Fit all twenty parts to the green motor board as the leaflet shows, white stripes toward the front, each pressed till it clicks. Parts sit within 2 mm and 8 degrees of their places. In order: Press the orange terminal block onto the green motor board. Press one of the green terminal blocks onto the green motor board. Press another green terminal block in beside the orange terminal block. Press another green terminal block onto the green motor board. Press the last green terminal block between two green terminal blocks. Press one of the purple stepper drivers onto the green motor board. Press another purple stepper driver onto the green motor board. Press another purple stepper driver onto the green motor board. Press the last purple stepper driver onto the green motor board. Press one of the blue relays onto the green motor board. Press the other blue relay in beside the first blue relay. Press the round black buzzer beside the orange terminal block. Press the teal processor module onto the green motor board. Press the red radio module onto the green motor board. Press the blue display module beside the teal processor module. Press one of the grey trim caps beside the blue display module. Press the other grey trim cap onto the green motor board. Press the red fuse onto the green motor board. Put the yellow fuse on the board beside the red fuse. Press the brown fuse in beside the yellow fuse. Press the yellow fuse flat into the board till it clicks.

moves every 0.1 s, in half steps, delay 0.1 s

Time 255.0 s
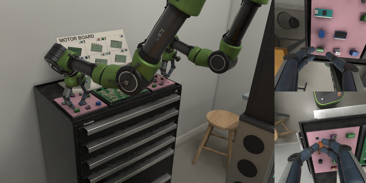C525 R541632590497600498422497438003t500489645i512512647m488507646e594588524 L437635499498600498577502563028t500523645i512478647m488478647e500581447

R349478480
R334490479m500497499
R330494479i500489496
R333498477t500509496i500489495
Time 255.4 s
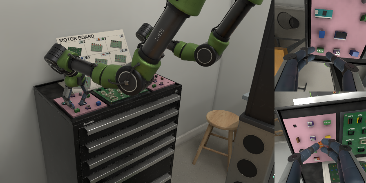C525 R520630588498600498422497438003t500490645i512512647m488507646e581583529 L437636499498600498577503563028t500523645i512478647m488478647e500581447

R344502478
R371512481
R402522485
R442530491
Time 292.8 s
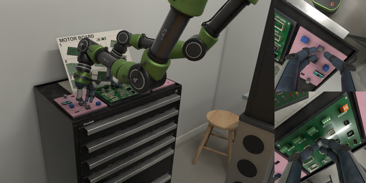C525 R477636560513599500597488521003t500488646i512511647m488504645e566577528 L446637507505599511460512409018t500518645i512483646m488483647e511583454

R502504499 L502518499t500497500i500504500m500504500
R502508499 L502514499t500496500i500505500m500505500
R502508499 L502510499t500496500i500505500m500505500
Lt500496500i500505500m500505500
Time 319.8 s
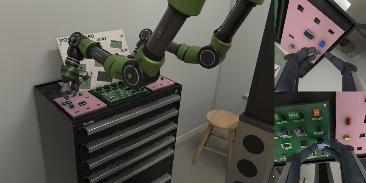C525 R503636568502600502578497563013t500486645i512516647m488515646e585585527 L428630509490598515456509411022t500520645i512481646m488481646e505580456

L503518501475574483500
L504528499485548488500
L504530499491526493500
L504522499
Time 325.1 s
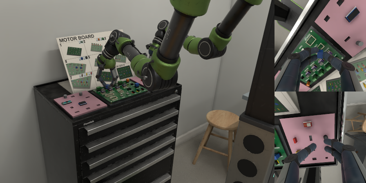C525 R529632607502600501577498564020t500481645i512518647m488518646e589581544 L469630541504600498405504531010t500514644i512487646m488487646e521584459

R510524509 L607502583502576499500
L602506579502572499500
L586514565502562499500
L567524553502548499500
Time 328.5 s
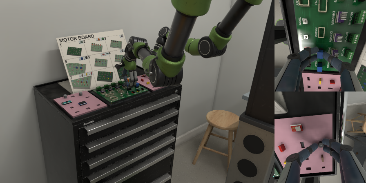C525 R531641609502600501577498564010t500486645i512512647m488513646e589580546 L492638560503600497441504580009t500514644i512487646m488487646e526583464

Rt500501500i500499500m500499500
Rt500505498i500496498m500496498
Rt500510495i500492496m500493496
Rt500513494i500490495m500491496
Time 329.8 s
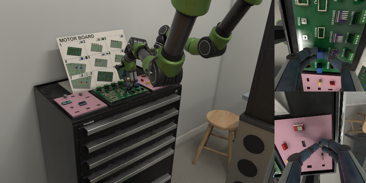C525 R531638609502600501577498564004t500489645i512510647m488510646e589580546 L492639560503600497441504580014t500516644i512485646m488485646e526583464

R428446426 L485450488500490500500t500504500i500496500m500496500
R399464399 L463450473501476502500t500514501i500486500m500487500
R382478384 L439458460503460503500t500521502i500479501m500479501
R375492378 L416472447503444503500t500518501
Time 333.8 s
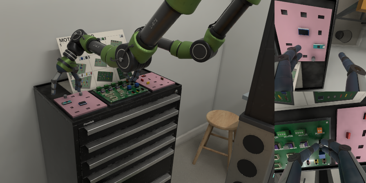C525 R495637576502600501577498564004t500489645i512510646m488510646e577580534 L421628519492599493423489437111t500565648i512436649m488437649e498571470

hold
hold
hold
R501500497499500498500 Lt500492500i500508500m500508500
R501500497501498496500 Lt500488500i500512500m500511500
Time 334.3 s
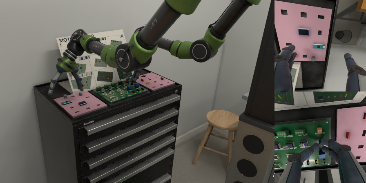C525 R495637576502600501577498564004t500489645i512510646m488510646e577580534 L421628519492599493423489437126t500575646i512426646m488427647e498571470

R501502497 Lt500489500i500512500m500510500
R501506497 Lt500489499i500511499m500510499
R503510497 Lt500489500i500511500m500510500
R504510499 Lt500489500i500512500m500510500
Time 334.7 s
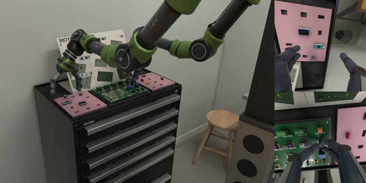C525 R495637576504600501577496564004t500489645i512510646m488510646e576580534 L421628519492599493423489437103t500561646i512441647m488440647e498571470

R504512499 Lt500488500i500513499m500511500
R502514499i500493497m500492496 Lt500489496i500512494m500511498
R502510499 Lt500489492i500512489m500511494
Lt500487485i500512486m500512488
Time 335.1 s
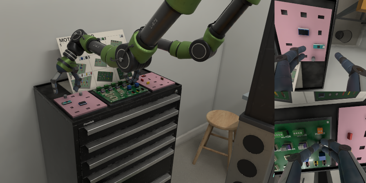C525 R495639576504600501576496564004t500489645i512510646m488510646e576580534 L421628519492599493423489437070t500544644i512459643m488455646e498571470

Lt500489487i500506492m500512486
Lt500496494i500504495m500506492
Lt500497497i500502498m500503495
Lt500499499i500500499m500499500
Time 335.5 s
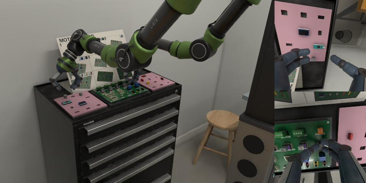C525 R495639576504600501577496564004t500489644i512510646m488511646e576580534 L421628519492599493423489437046t500532630i512469631m488469632e498571470

Lt500496498i500501499m500501500
Lt500499499i500502499m500500499
Rt500506498i500494498m500494498 L502500499i500501499m500502498
R502502499t500502499i500498499m500498499 L500508500
R502498499t500499500i500501500m500501500 L500520500
R501490497t500498500i500502500m500502500 L500538500
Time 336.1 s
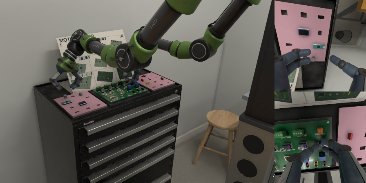C525 R495639576504600501577496564006t500488645i512511646m488511646e576580534 L421629519492599493423489437043t500531629i512470630m488470630e498571470

R502478499t500498500i500502500m500502500 L502550499
R507462508i500502500m500502500 L501550497
R514448523499500503500t500496500i500505500m500504500 L503542497
R531448553498502505500t500487500i500513500m500513500 L503526497
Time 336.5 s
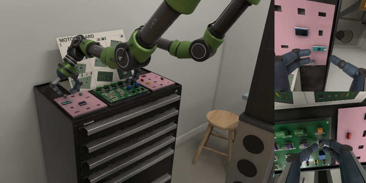C525 R496636576504600501577496564010t500486645i512513646m488514646e577580535 L421636519492599492423489437044t500531629i512470630m488470630e497570471

R547456587496502508500t500479501i500521501m500521501
R562470618494502508500t500479501i500521501m500520501
R571480636493500509500i500514500
R569488633493500509500m500507500
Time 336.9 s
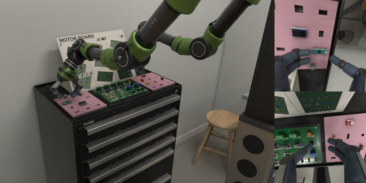C525 R501630587501600500577500564047t500467646i512531647m488531647e578579539 L421639519492599493423489437044t500531629i512470630m488470630e497570471

R562492618494500508500
R549494587
R534494560499500504500
R520494533
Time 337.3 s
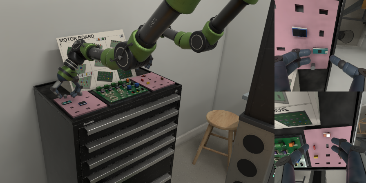C525 R511629607496600496577506564059t500461646i512538647m488538647e580574551 L421639519492599493423489437044t500531629i512470630m488470630e497570471

hold
hold
hold
hold
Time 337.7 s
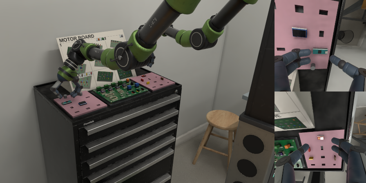C525 R513628611495600496577507564060t500461646i512538647m488538647e580572553 L421639519492599493423489437044t500531629i512470630m488470630e497570471

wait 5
L501498496
hold
hold
hold
hold
Rt500494501i500506501m500506501
Rt500483503i500517503m500517503
Rt500472501i500527501m500526501
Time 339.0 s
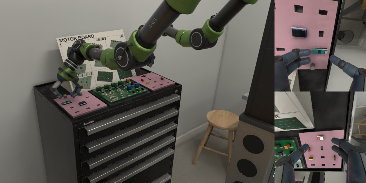C525 R513628611495600496577506564062t500460646i512539647m488539647e580572553 L421639519492599493423489437044t500531629i512470630m488470630e497570471

Rt500472499i500525499m500525499
Ri500519498m500519498
Rt500490498i500512498m500512498
Ri500506499
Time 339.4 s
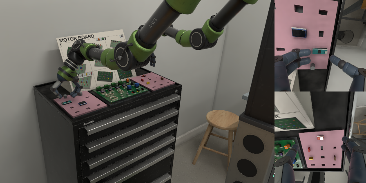C525 R513628611495600496577506564122t500429647i512568648m488568648e580572553 L421639519492599493423489437044t500531629i512470630m488470630e497570471

hold
Rt500504500i500496500m500496500
Rt500512500i500488500m500488500 L501506497
L501512497501498502500
Rt500510499i500490499m500490499 L501520497
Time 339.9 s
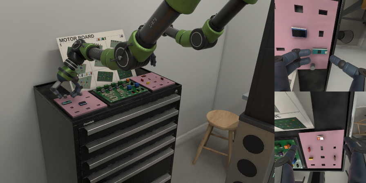C525 R513628611495600496577506564121t500430646i512568647m488568647e580572553 L421639519492599493423489437044t500531629i512470630m488470630e497570471

Rt500510499i500490499m500490499 L501522497
Rt500511500i500489500m500489500 L501522497
Rt500512500i500488500m500488500 L503518497t500496500i500504500m500504500
Rt500512499i500488498m500488497 L501514497i500505500m500505500
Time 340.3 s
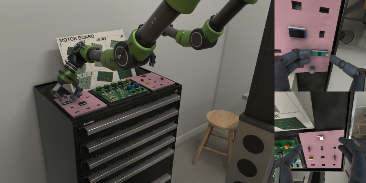C525 R513628611495600496577506564093t500444646i512555646m488554646e580572553 L421643519491599493423488437044t500531629i512470630m488470630e497569471

Rt500511494i500488494m500488493 L501508497t500496500
Rt500512488i500487487m500487486 L501504497t500496500i500505500m500505500
Rt500513485i500488486m500488487 Lt500496500i500505500m500505500
Rt500512489i500489490m500489491 Lt500496500i500500501m500501500
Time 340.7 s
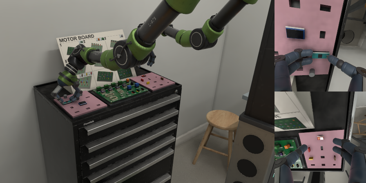C525 R513628611495600496577506564057t500462637i512535637m488535636e580572553 L421645519491599493423488437033t500526629i512475630m488475630e496569472

Rt500511495i500490496m500490497 Lt500499500i500501500
Rt500505499i500497499m500497499 Lt500496498i500503499m500503499
Rt500503499i500497499m500498499 Lt500494497i500505498m500505498
Rt500503500i500497500m500496500
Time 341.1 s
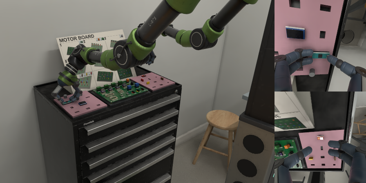C525 R513628611495600496577506564036t500473630i512526631m488526631e580572553 L421645519491599493423488437032t500525629i512476631m488475631e496568472

Rt500502499i500498500m500498500 Lt500493497i500506498m500506498
Rt500505498i500497499m500497499
Rt500501500i500499500m500499500
R501504497t500503499i500498499m500497499 L501494497
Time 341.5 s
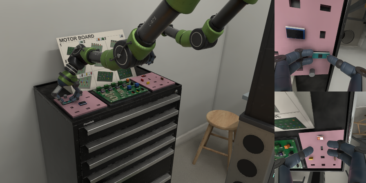C525 R513628611495600496577506564029t500477628i512523630m488523630e580572553 L421645519491599493423488437032t500525629i512476631m488476631e496569472

R501514497t500499501i500501500m500501500 L503486497
R501532497t500502500i500498500m500499500 L506472498
R501548497t500499501i500501501m500501501 L513454502
R503554497t500502499i500499500m500498500 L534446512
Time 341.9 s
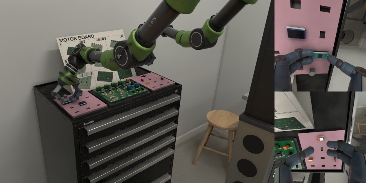C525 R513631611495600496577506564028t500478629i512522630m488522630e580572554 L421642519491599493423488437032t500525629i512476631m488476631e497570471

R503548497t500500501i500499501m500499501 L562446525
R503534497i500499500 L595458541
Rt500499501 L623474555
L641486563
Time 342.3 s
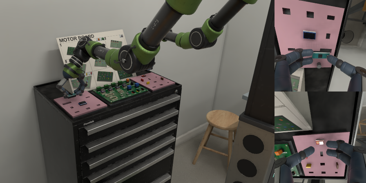C525 R513638611495600496577506564027t500478629i512522631m488521631e580572554 L429635522491599493423488437032t500525629i512476631m488476631e502573470

L648494567499500498500
L646498566
L638504562
L618510552
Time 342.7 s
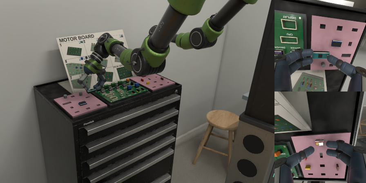C525 R514639611495600496577506564027t500477630i512522630m488521631e580572554 L451634533491599493423488437032t500525629i512476631m488476631e512576472

L594518539
L564524524
L536530511
L516526503
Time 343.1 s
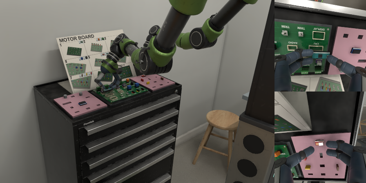C525 R514639611495600496577506564027t500477630i512522630m488521631e580572554 L467636540491599492423488437032t500525629i512476631m488476631e518576475

hold
L501506497
hold
hold
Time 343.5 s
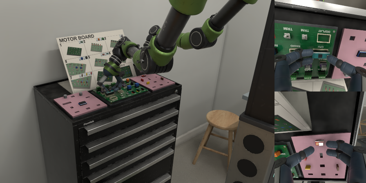C525 R514639611495600496577506564027t500477630i512522630m488521631e580572554 L469640541491599492423488437032t500525629i512476631m488476631e519575476

hold
hold
hold
R499498496
hold
hold
R501496496
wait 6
R501506497 L501500497
R501514497 L501502497497502499500
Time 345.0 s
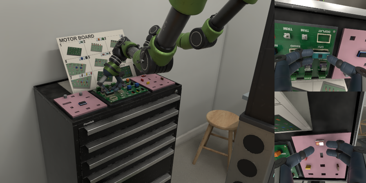C525 R513639611495600496577506564027t500477630i512522630m488521631e580572554 L469640541491599493423489437032t500525629i512476631m488476631e519575476

R501520497 L501504497
R501522496 L499504498
R501520496 L501508497
R501518496t500504500i500496500m500495500 L501510496
